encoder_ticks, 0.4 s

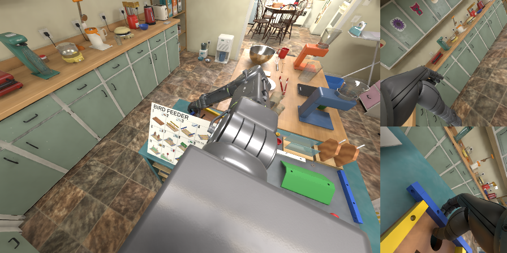R joints 11 84 -59 77 30 -7 53, 381 -618 31, -1 -23 -97, 100 -9 1, 32, tips 13 16 105, 20 61 105, 5 60 106, -8 34 56, -18 33 50. L joints 92 62 -96 125 43 -56 64, 532 172 312, 25 -7 -97, -93 25 -26, 81, tips 13 10 103, 18 -89 104, 3 -90 105, -11 -90 102, -24 -88 86. Torso joints 873. Base. Head -60 52. Camera 90 -66 676, 31 -53 -79, -87 -50 0
2172,3002,1380,2923,2386,1967,2646,32,13,16,105,20,61,105,5,60,106,-8,34,56,-18,33,50,3099,2749,959,3468,2543,1413,2778,81,13,10,103,18,-89,104,3,-90,105,-11,-90,102,-24,-88,86,873,0,0,2048,1366,2639

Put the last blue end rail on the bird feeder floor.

2167,3058,1388,2983,2403,1954,2657,29,14,19,104,20,61,105,5,60,106,-9,33,55,-18,33,49,3099,2750,960,3469,2543,1413,2778,81,13,10,103,18,-89,104,3,-90,105,-11,-90,102,-24,-88,86,873,0,0,2048,1367,2639
